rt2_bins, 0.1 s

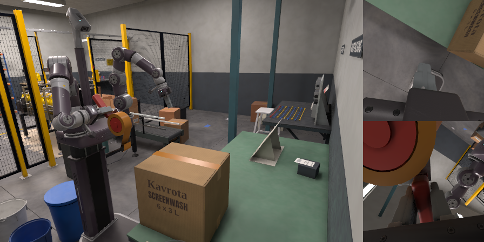R 315 -173 563, 2 100 -4, -75 -1 -66, 26. L 387 277 502, 32 9 -94, 25 -97 0, 0. Base. Camera 1133 -875 806, -48 83 -29, 87 49 -3

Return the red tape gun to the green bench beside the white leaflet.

0 128 128 128 128 128 128 255 128 128 128 128 128 128 255 128 129 128
